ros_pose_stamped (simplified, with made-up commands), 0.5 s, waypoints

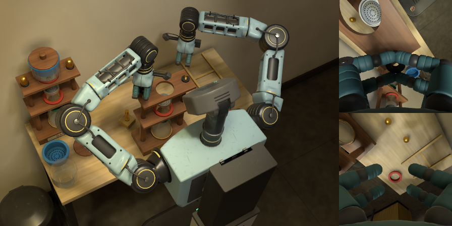R 467 -167 261, 0 0 -100, 76 -64 0, 33, tips 19 -25 109, 19 25 109, -19 25 109, -19 -25 110. L 344 81 353, 0 0 -100, -77 64 0, 0, tips 19 5 109, 19 -6 109, -19 -6 109, -19 6 108. Camera -500 546 1671, 46 -32 -83, -50 -87 6
right_pose: {position: {x: 0.4672, y: -0.1668, z: 0.2608}, orientation: {x: 0.907, y: 0.421, z: 0.000, w: 0.001}}
right_gripper: {position: 0.0331}
right_thumb: {thumb_x: 0.0185, thumb_y: -0.0247, thumb_z: 0.1093}
right_index: {index_x: 0.0186, index_y: 0.0246, index_z: 0.1095}
right_middle: {middle_x: -0.0186, middle_y: 0.0246, middle_z: 0.1094}
right_ring: {ring_x: -0.0186, ring_y: -0.0249, ring_z: 0.1096}
left_pose: {position: {x: 0.3437, y: 0.0809, z: 0.3534}, orientation: {x: 0.423, y: -0.906, z: 0.001, w: 0.002}}
left_gripper: {position: 0.0000}
left_thumb: {thumb_x: 0.0186, thumb_y: 0.0051, thumb_z: 0.1087}
left_index: {index_x: 0.0186, index_y: -0.0064, index_z: 0.1088}
left_middle: {middle_x: -0.0186, middle_y: -0.0057, middle_z: 0.1088}
left_ring: {ring_x: -0.0186, ring_y: 0.0060, ring_z: 0.1083}

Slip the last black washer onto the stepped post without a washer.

right_pose: {position: {x: 0.4671, y: -0.1666, z: 0.2609}, orientation: {x: 0.907, y: 0.421, z: 0.000, w: 0.001}}
right_gripper: {position: 0.0329}
right_thumb: {thumb_x: 0.0185, thumb_y: -0.0247, thumb_z: 0.1092}
right_index: {index_x: 0.0186, index_y: 0.0248, index_z: 0.1096}
right_middle: {middle_x: -0.0186, middle_y: 0.0246, middle_z: 0.1089}
right_ring: {ring_x: -0.0186, ring_y: -0.0249, ring_z: 0.1095}
left_pose: {position: {x: 0.3434, y: 0.0804, z: 0.3299}, orientation: {x: 0.423, y: -0.906, z: 0.002, w: -0.001}}
left_thumb: {thumb_x: 0.0186, thumb_y: -0.0005, thumb_z: 0.1047}
left_index: {index_x: 0.0186, index_y: 0.0018, index_z: 0.1025}
left_middle: {middle_x: -0.0186, middle_y: 0.0027, middle_z: 0.1020}
left_ring: {ring_x: -0.0186, ring_y: -0.0019, ring_z: 0.1023}
